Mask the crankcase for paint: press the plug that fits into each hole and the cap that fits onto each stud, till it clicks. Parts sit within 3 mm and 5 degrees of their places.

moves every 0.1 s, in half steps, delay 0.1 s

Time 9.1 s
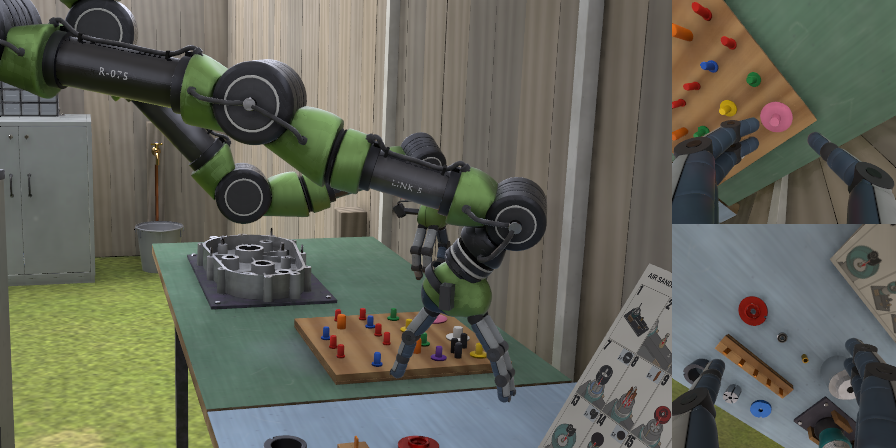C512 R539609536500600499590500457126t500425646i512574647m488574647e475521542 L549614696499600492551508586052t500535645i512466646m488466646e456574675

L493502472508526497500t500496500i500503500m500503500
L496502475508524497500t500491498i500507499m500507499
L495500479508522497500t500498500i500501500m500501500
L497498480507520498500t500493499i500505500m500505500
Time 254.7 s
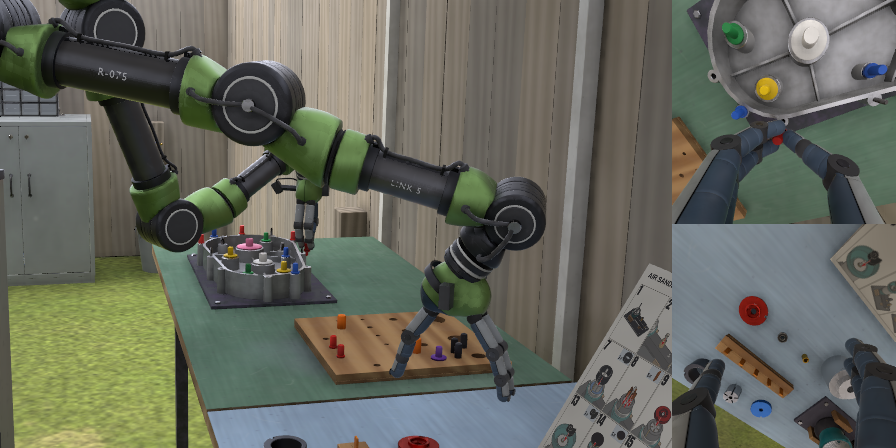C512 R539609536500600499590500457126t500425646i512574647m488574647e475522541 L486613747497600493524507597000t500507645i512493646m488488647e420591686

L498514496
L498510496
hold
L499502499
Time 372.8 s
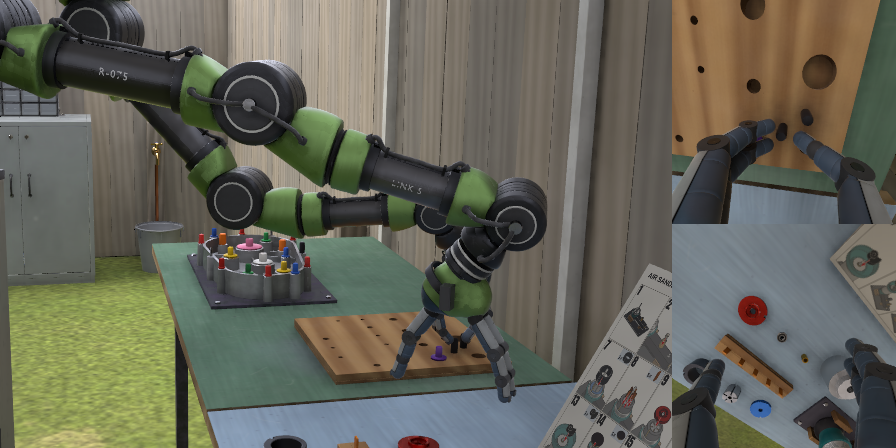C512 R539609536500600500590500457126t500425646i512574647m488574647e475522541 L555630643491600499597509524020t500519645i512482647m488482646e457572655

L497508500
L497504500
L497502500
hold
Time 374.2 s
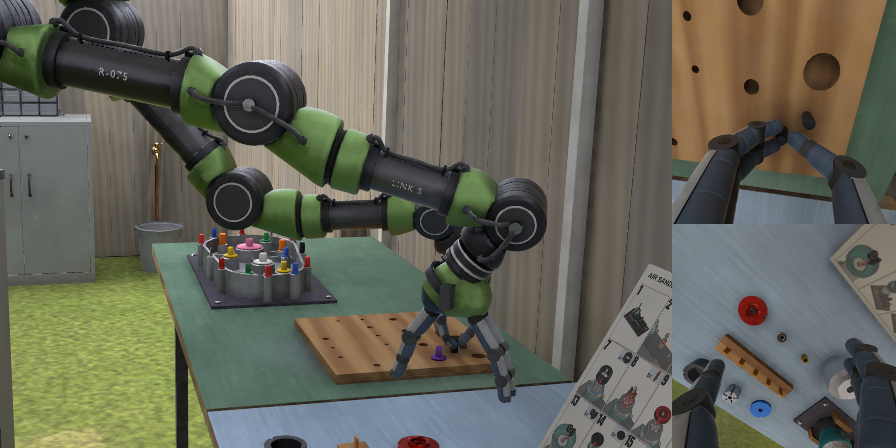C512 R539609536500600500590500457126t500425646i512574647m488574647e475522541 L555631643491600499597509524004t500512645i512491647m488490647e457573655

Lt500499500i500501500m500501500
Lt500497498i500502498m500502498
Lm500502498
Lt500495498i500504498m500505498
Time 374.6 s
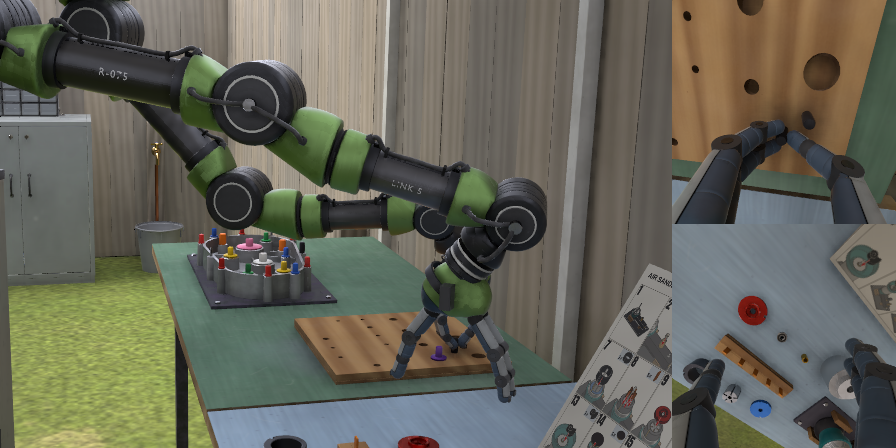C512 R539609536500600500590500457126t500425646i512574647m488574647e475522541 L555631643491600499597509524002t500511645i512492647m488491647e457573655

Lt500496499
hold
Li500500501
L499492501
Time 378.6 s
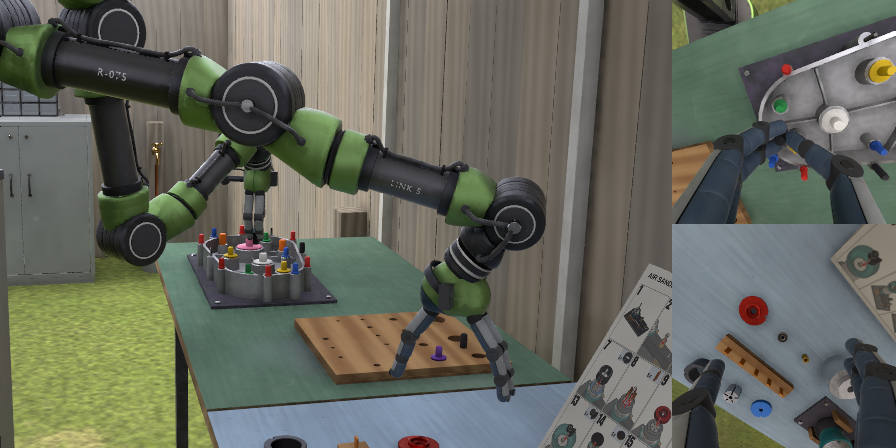C512 R539609536500600499590500457126t500425646i512574647m488574647e475522541 L456607740499600491507509599000t500509645i512494646m488492647e405596675

L409500582501468501500
L422498575501472501500
L433500569501474501500
L441502560501478501500
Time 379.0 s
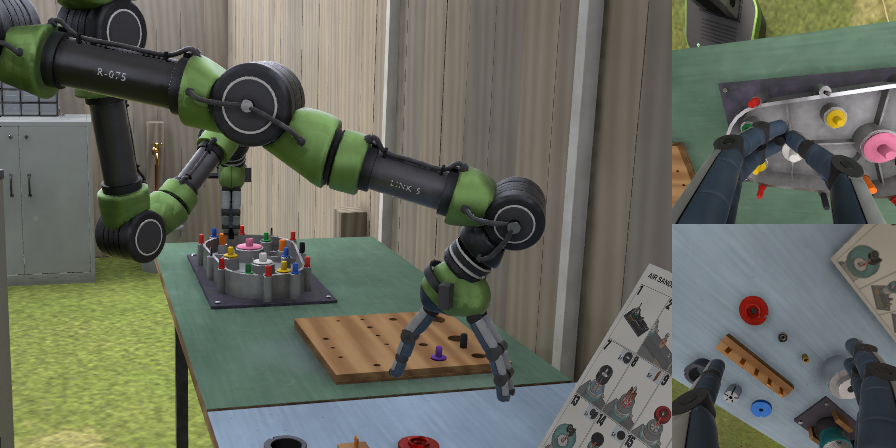C512 R539609536500600499590500457126t500425646i512574647m488574647e475522541 L442607753500600491490509599000t500509645i512494646m488492647e404596679

L448502553500480500500
L455502542500484500500
L461502532500486500500
L470506524501490501500
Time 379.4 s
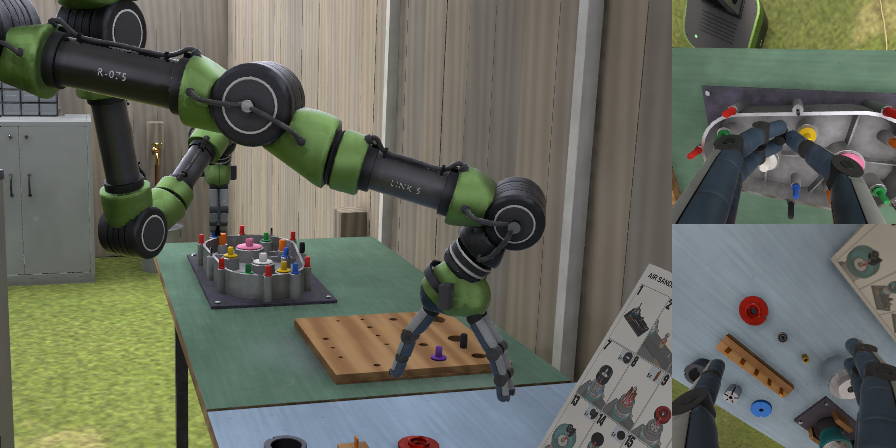C512 R539609536500600499590500457126t500425646i512574647m488574647e475522541 L434608762501600491479509597000t500509645i512494646m488492647e404595683

L475510518501492501500
L483516509
L489520503
L494518500
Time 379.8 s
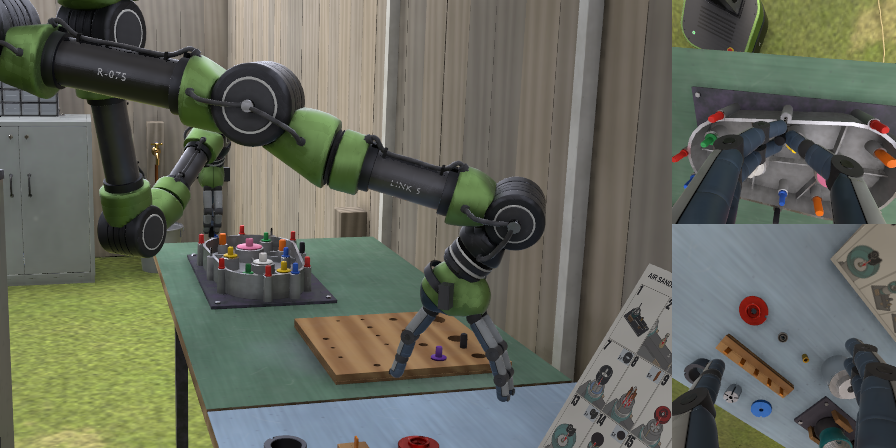C512 R539609536500600499590500457126t500425646i512574647m488574647e475522541 L430610765501600491475509596000t500509645i512494646m488492647e403595684

L497514500
L497510500
hold
hold
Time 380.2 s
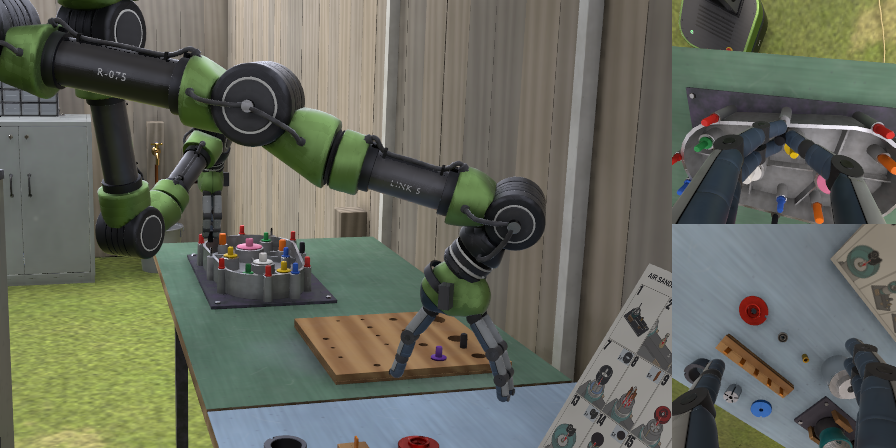C512 R539609536500600499590500457126t500425646i512574647m488574647e475522541 L430612765501600491474509596000t500509645i512494646m488492647e403595683

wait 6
L497500497
hold
hold
hold
L499500499499500499500
L500502500497500497500
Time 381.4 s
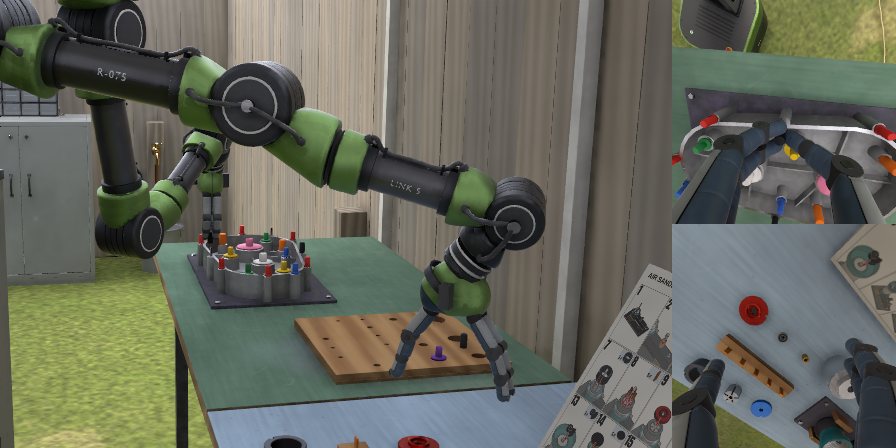C512 R539609536500600499590500457126t500425646i512574647m488574647e475522541 L430613765501600491474509596000t500509645i512494646m488492647e402595683

L500504500
L501504501497500497500
L500504500
L499504501
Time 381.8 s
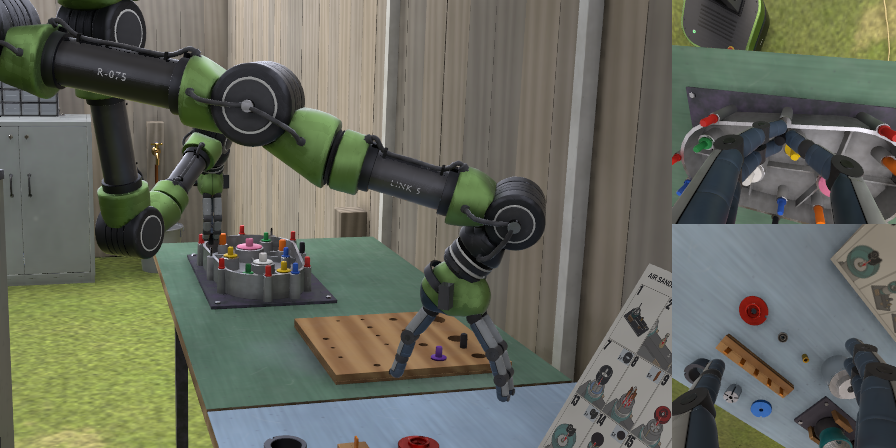C512 R539609536500600499590500457126t500425646i512574647m488574647e475522541 L430614765502599489475511596000t500509645i512494646m488492647e402595683

L499504501
hold
hold
hold
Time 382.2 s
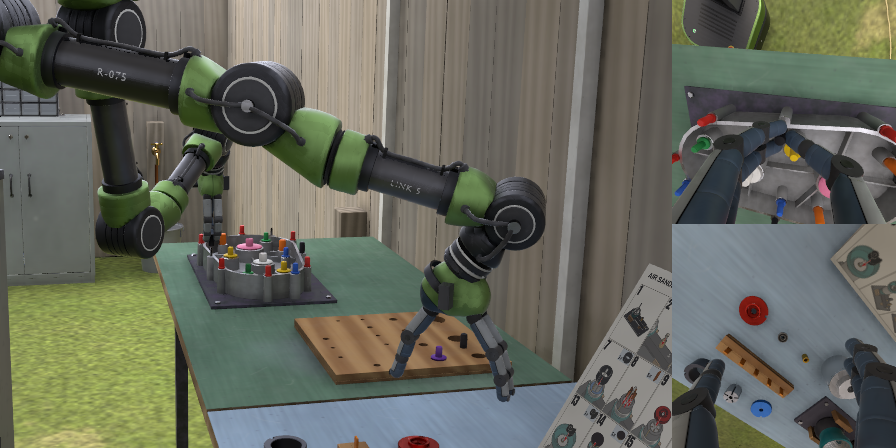C512 R539609536500600499590500457126t500425646i512574647m488574647e475522541 L431614765502599489475511596000t500509645i512494646m488492647e402595683

hold
L497500497
L496502499
L496506499
L496508499
L497508497
L497506497
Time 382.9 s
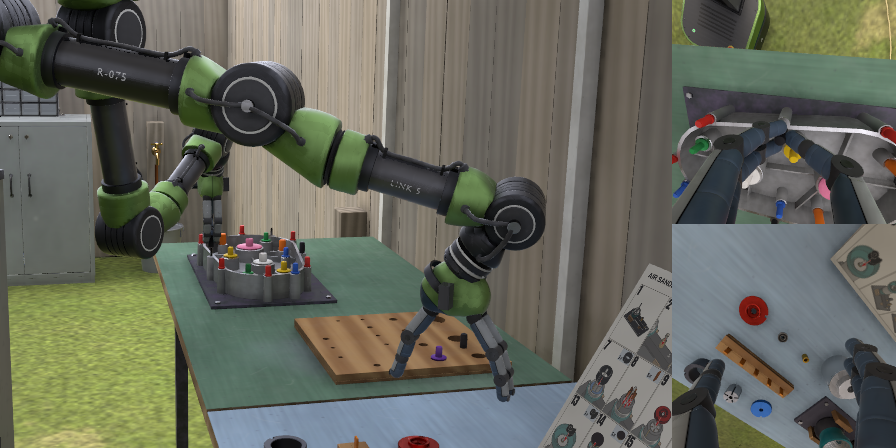C512 R539609536500600499590500457126t500425646i512574647m488574647e475522541 L430615765502599489475511596000t500509645i512494646m488492647e402595683

hold
L499504499
L499502499
hold
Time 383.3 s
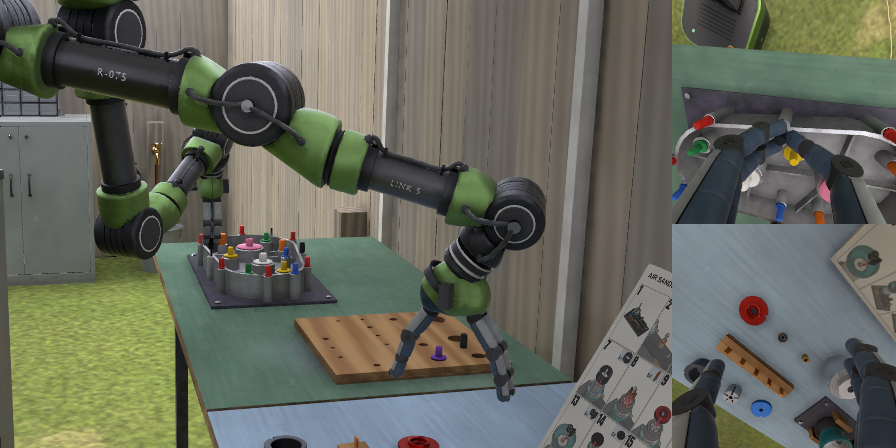C512 R539609536500600499590500457126t500425646i512574647m488574647e475522541 L430616765502599489475511596000t500509645i512494646m488492647e402595683

hold
hold
L497502497
L497504497
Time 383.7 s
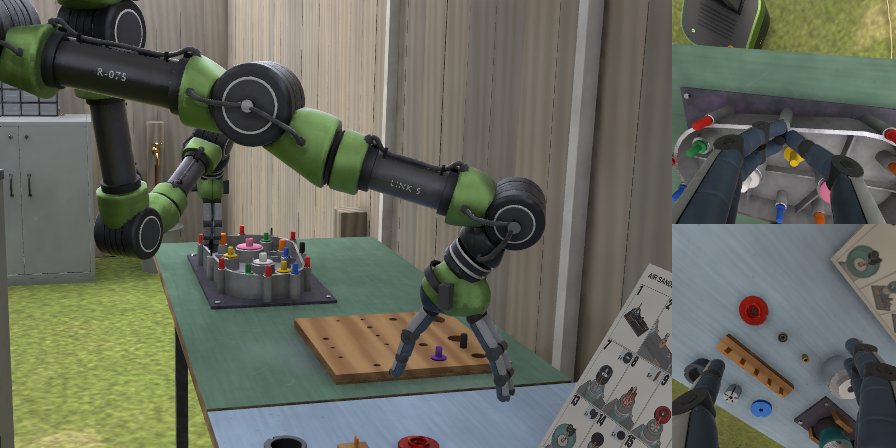C512 R539609536500600499590500457126t500425646i512574647m488574647e475522541 L430617765502599489475511596000t500509645i512494646m488492647e402595682

L497506497
L499506499
L500508500
L500508500
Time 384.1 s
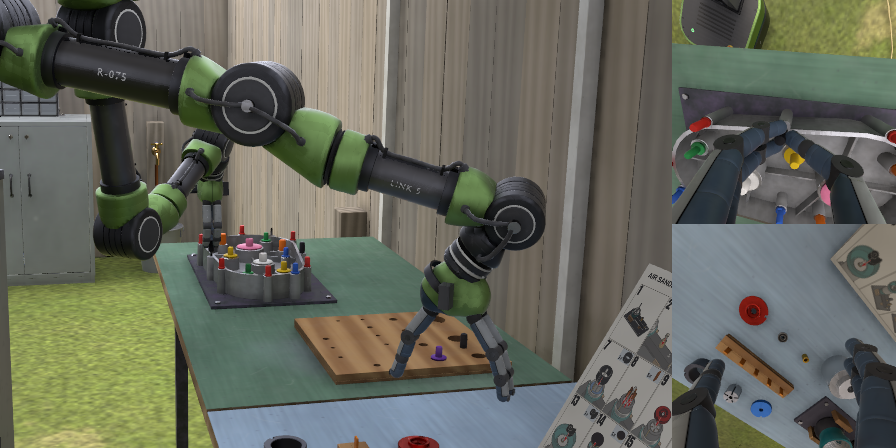C512 R539609536500600499590500457126t500425646i512574647m488574647e475522541 L430618765502599489475511596000t500509645i512494647m488492647e402595682

L499508499
L497506500
L497508500
L497508500i500501500
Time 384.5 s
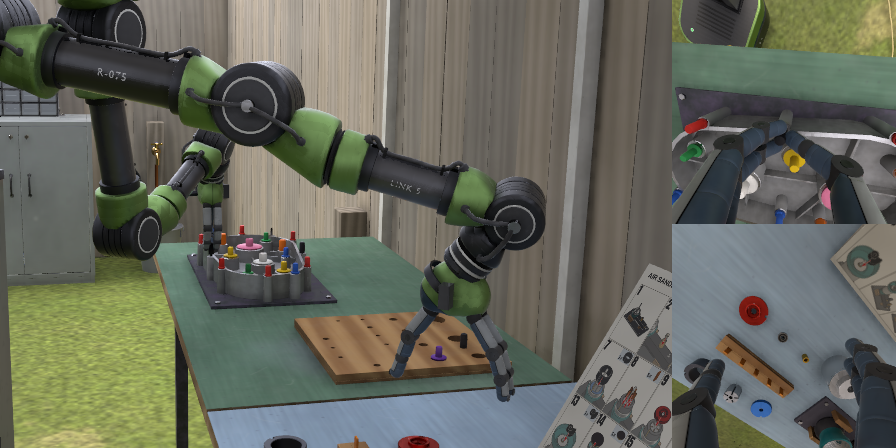C512 R539609536500600499590500457126t500425646i512574647m488574647e475522542 L430619765502599489475511596000t500509645i512494647m488492647e402595681

L499508499t500498500
L497508497
L499510499
L499510499t500497499
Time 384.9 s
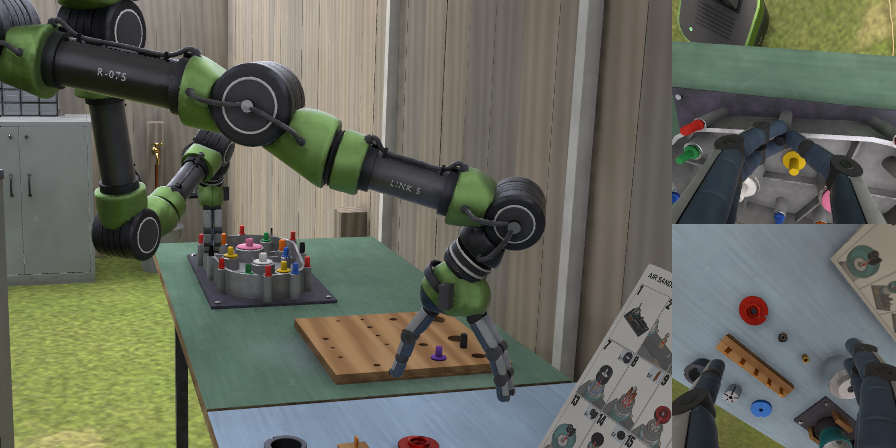C512 R539609536500600499590500457126t500425646i512574647m488574647e475522541 L430621765502599489475511596000t500510645i512495647m488492647e401596681

L499512499t500496499m500506498
L499512499t500496498
Lt500494497i500504498m500505498
hold
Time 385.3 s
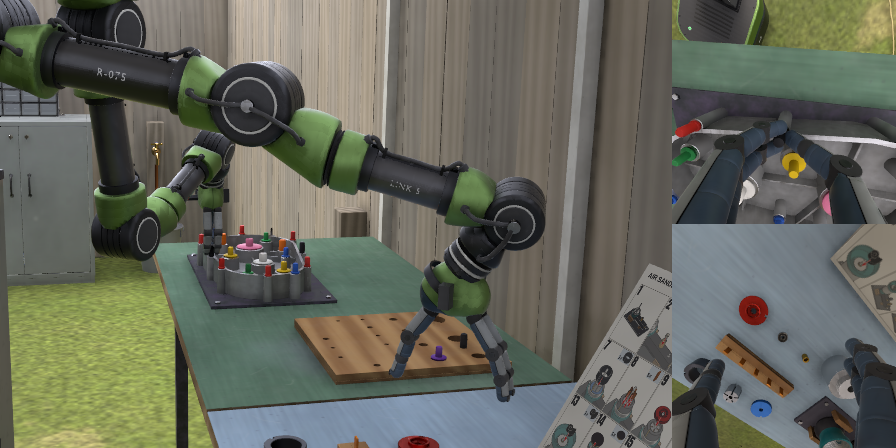C512 R539609536500600499590500457126t500425646i512574647m488574647e475522541 L431622765503599489475511596000t500509645i512495647m488493646e401596681

Lt500495498
hold
hold
L497502497
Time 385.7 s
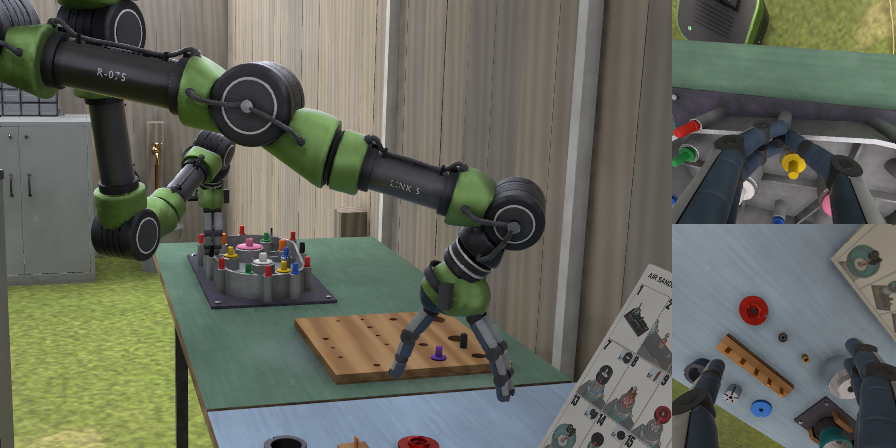C512 R539609536500600499590500457126t500425646i512574647m488574647e475522542 L431622765503599489475511596000t500508644i512495646m488494646e401596681

L497498497
L497494497
L498492496
hold
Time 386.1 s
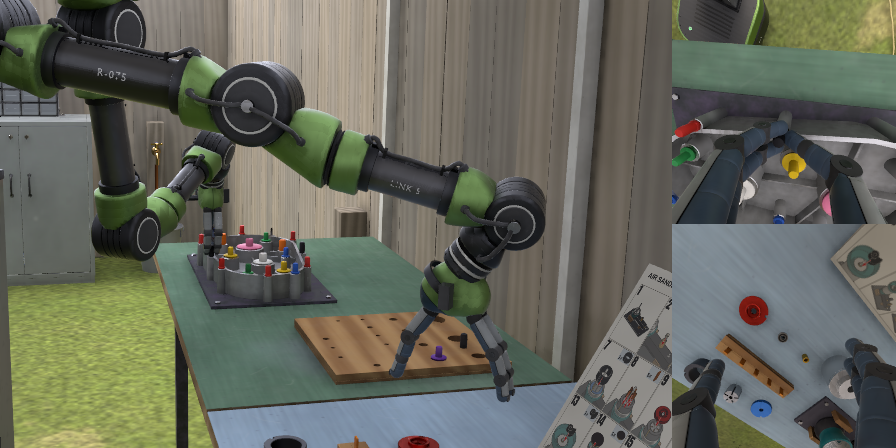C512 R539609536500600499590500457126t500425646i512574647m488574647e475522542 L431622765502599489475511596000t500509645i512495646m488493646e401596681

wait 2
Lt500495498
Lt500498499i500500499m500501499
Lt500504500i500493500m500495500
Lt500507501i500489501m500491501
Lt500508500i500489501m500491500
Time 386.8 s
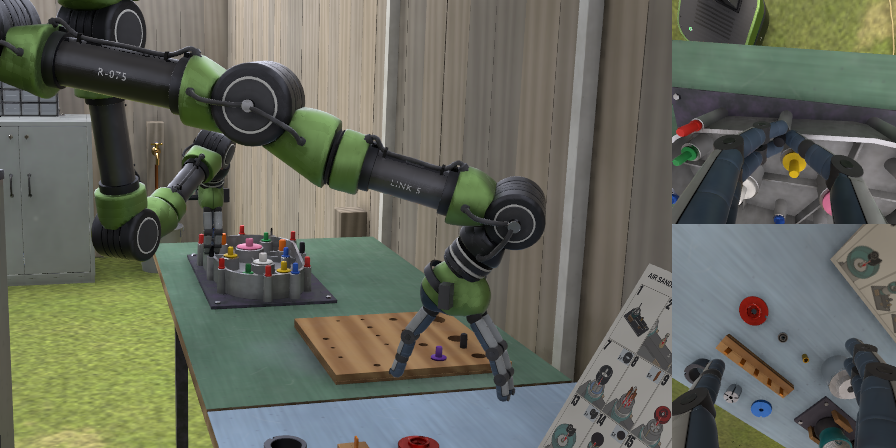C512 R539609536500600499590500457126t500425646i512574647m488574647e475522541 L431621765502599489475511596000t500510645i512495646m488492646e401596681

L499496499i500490501m500493500
Lt500503500i500495500m500497500
Li500499500
hold
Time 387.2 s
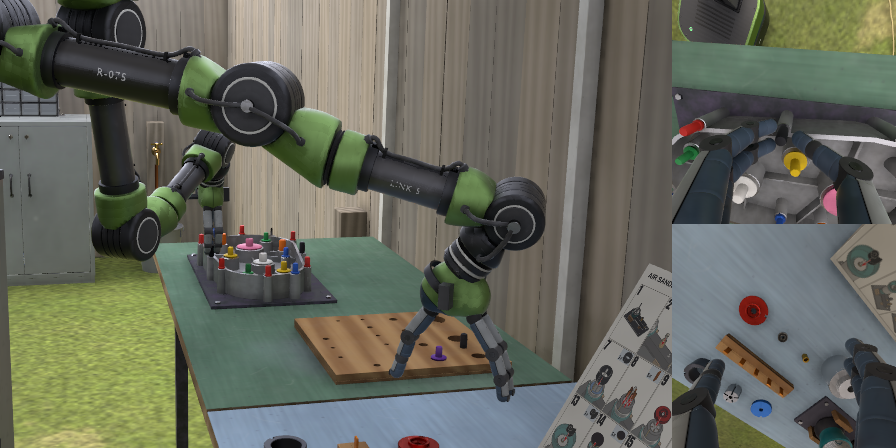C512 R539609536500600499590500457126t500425646i512574647m488574647e474522541 L431621765502599489475511596017t500518645i512483647m488484646e401596681

Lt500499500
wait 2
L499492499
L497486500
L497478500
L499472499
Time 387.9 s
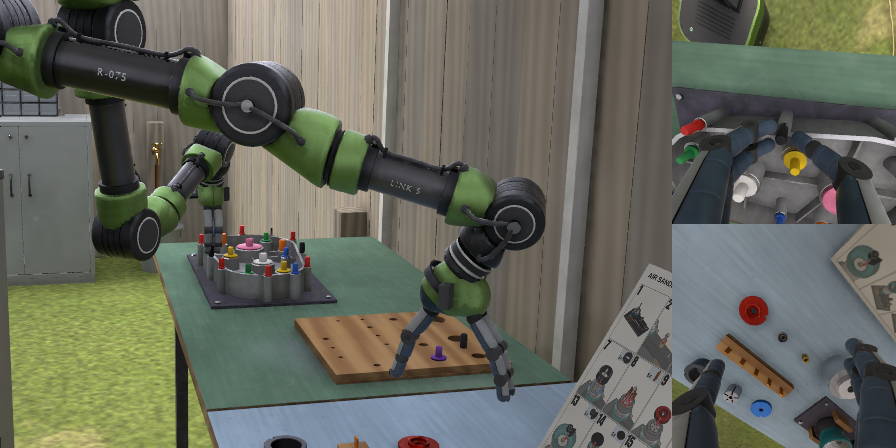C512 R539609536500600499590500457126t500425646i512574647m488574647e475522541 L431620765502599489475511596016t500517645i512484647m488484647e401596681

L500464497
L504458496
L518464484500506500500
L536474468500510500500
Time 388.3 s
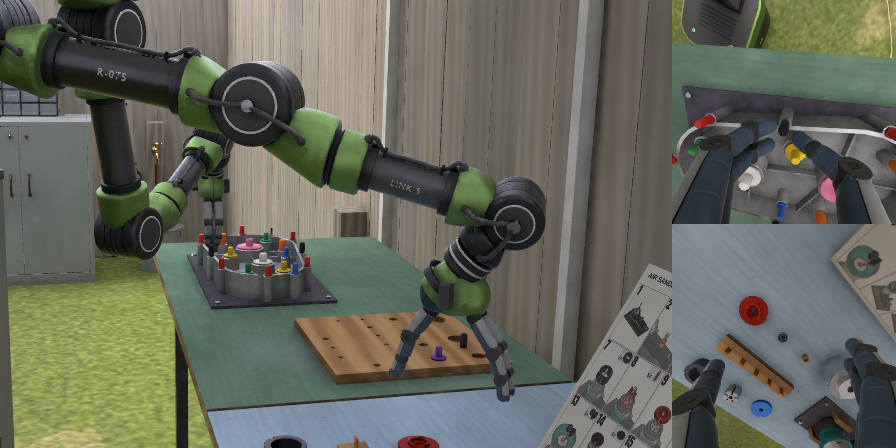C512 R539609536500600499590500457126t500425646i512574647m488574647e475522542 L431615765502599489475511596016t500517645i512484647m488484647e402595683

L554484449500516500500
L564490434500520500500
L575492423500524500500
L584494417499526499500
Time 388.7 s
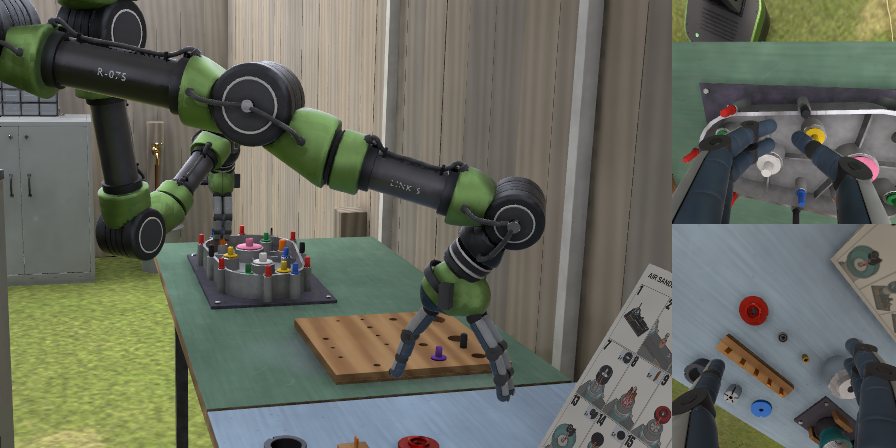C512 R539609536500600499590500457126t500425646i512574647m488574647e475522542 L438612758501599489482511598016t500517645i512484647m488484647e403595681

L592496414499528499500
L596498412499528499500
L599496412501530499500
L602496409501530499500t500502500i500498500m500498500
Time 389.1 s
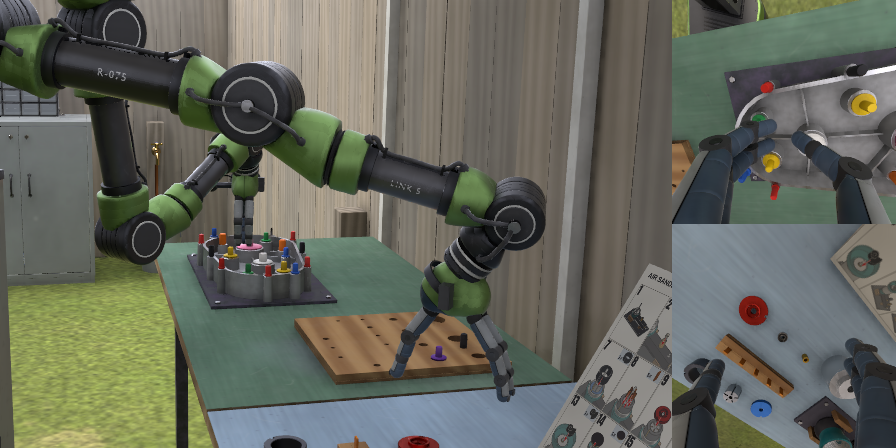C512 R539609536500600499590500457126t500425646i512574647m488574647e475522542 L453611745499599489497511599016t500517645i512484647m488484647e404596676

L605496409500530497500
L605496409499530499500
L599498409499530499500
L595500408499530499500
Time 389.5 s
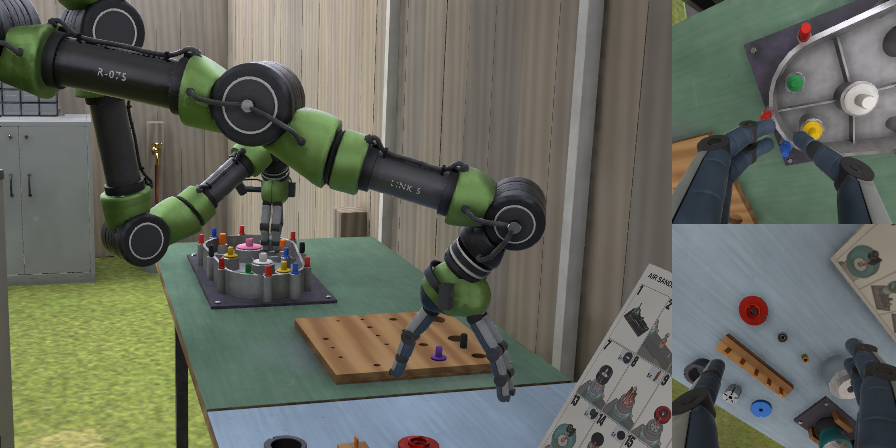C512 R539609536500600499590500457126t500425646i512574647m488574647e475522542 L470611730498600490514510599019t500519645i512482647m488482647e407596675

L595502408499530499500
L596500409500530497500
L600500408500530497500
L602500406500530497500
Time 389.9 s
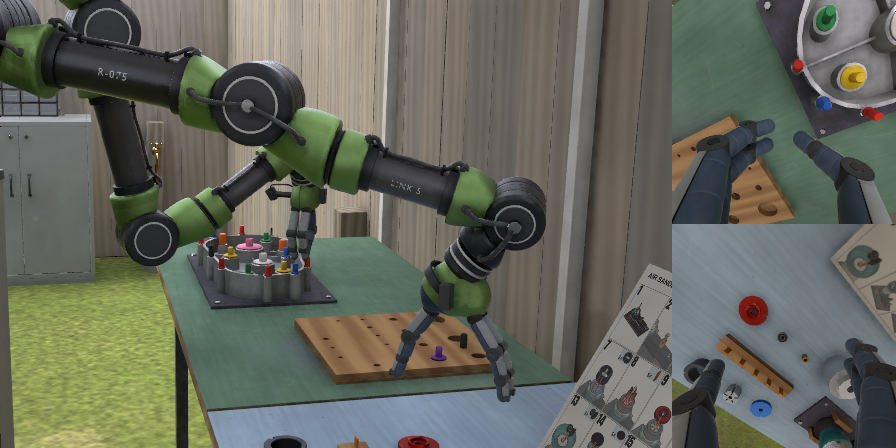C512 R539609536500600499590500457126t500425646i512574647m488574647e475522542 L486611715496600491530510595020t500519645i512482647m488482647e413595674

L602500406499530499500
L602500406500530500500
L600498408500530500500
L602496409501530499500
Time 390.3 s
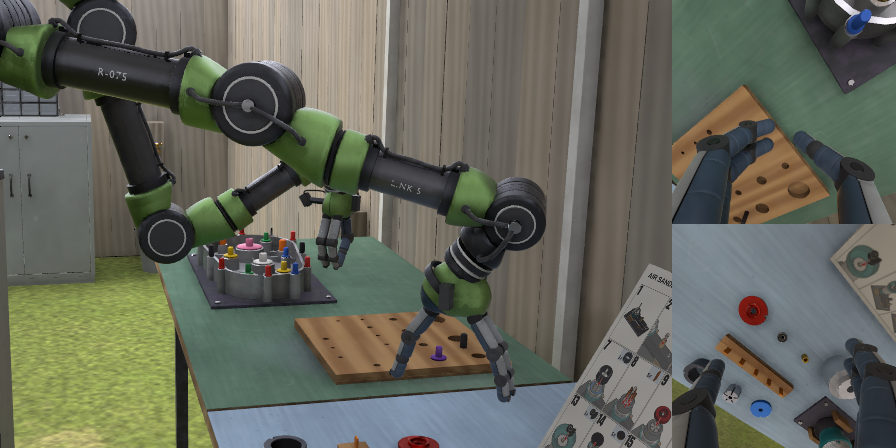C512 R539609536500600499590500457126t500425646i512574647m488574647e475522542 L503612700495600492546510588020t500519645i512482647m488482647e422593672

L602496406500530497500
L600498405500530497500
L598502405499530499500
L598504408499530499500
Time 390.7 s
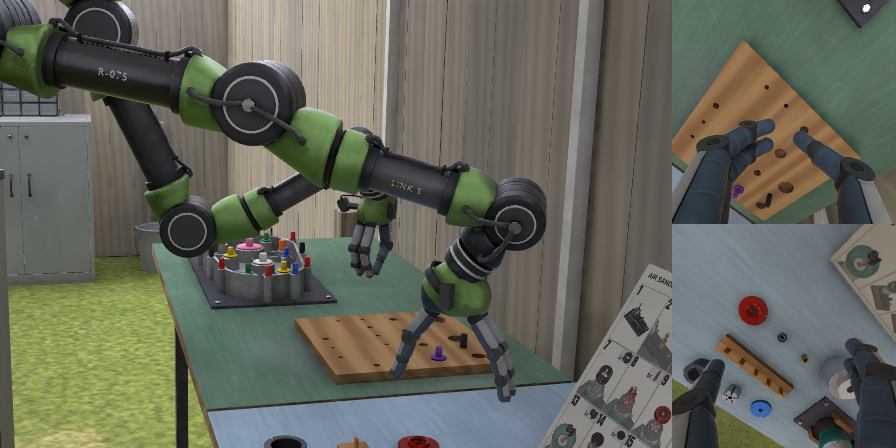C512 R539609536500600499590500457126t500425646i512574647m488574647e475522542 L520611685494600494560509579020t500519645i512482647m488482647e434588669

L600504408499530499500
L602504406500528497500
L598506411500528497500
L591508415500526497500
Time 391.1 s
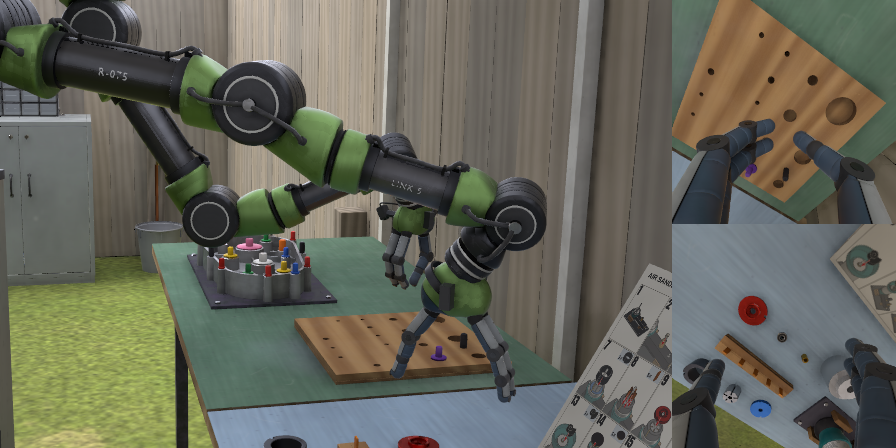C512 R539609536500600499590500457126t500425646i512574647m488574647e475522541 L537612670492600495573509568020t500519645i512482647m488482647e446582664

L580510427500524497500
L570510434500522497500
L559514446500518497500
L551516455499516499500
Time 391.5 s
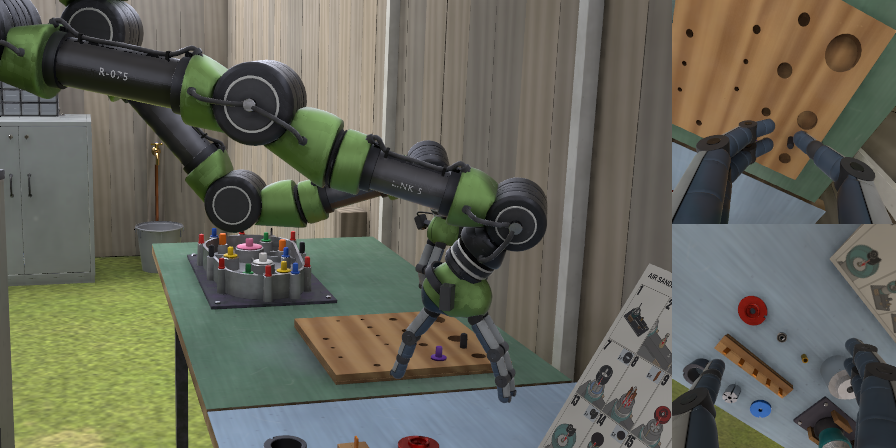C512 R539609536500600499590500457126t500425646i512574647m488574647e475522542 L551614657492600496582509557020t500519645i512482647m488482647e456574659

L539524465499512499500
L529528472500510500500
L517532485
L508530494
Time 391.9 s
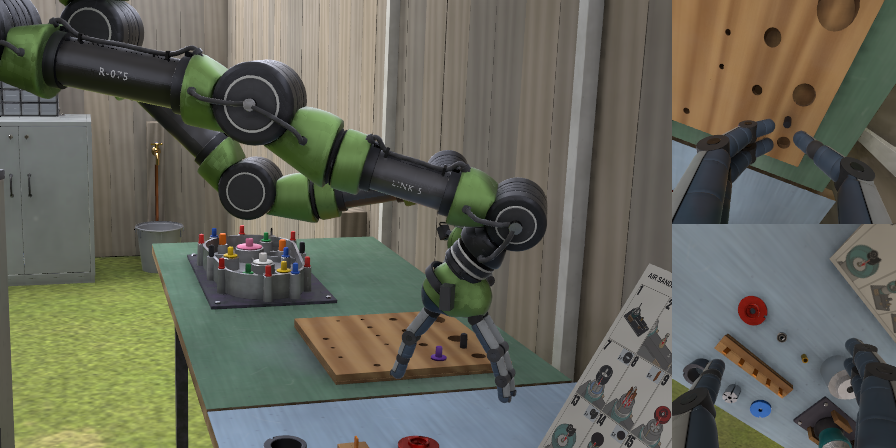C512 R539609536500600499590500457126t500425646i512574647m488574647e475522541 L559618650492600496586509550020t500519645i512482647m488482647e462568656

L501526501
L500522503500500497500
L497516503
L497514503
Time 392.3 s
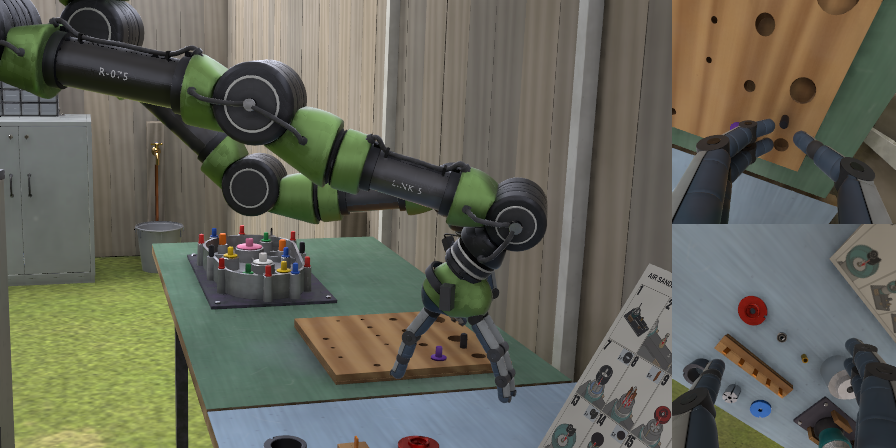C512 R539609536500600500590500457126t500425646i512574647m488574647e475521541 L560623650492600497587509549020t500519645i512482647m488482647e464566656

L497510500
L497508500
hold
hold
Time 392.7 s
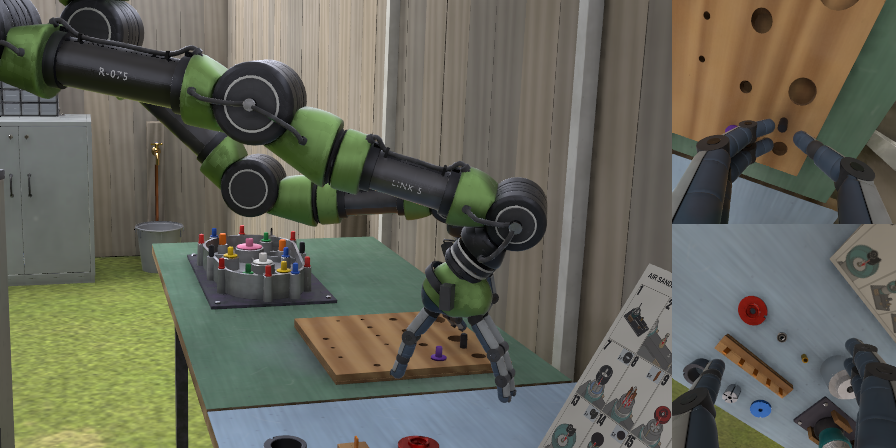C512 R539609536500600500590500457126t500425646i512574647m488574647e475522541 L560625650492600497587508549020t500519645i512482647m488482647e463567656

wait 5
L497496503
hold
hold
hold
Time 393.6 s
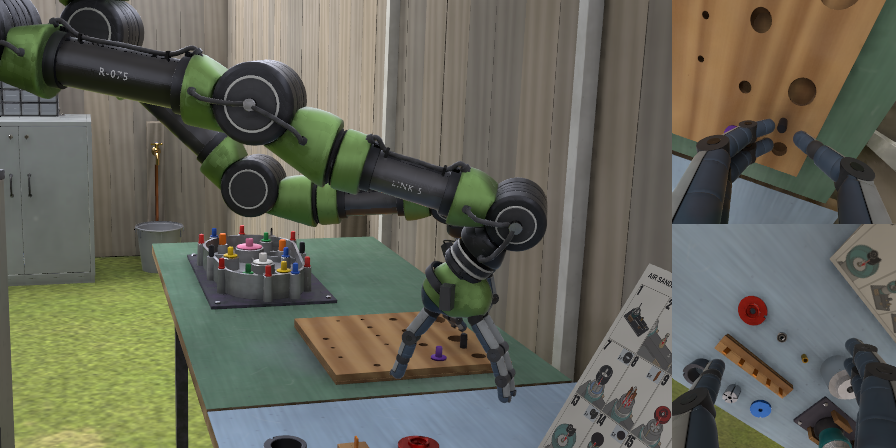C512 R539609536500600500590500457126t500425646i512574647m488574647e475522541 L560625650492600497587508549020t500519645i512482647m488482647e463567656

L497502500
L497504500
L497508500
L496510502
L496514502
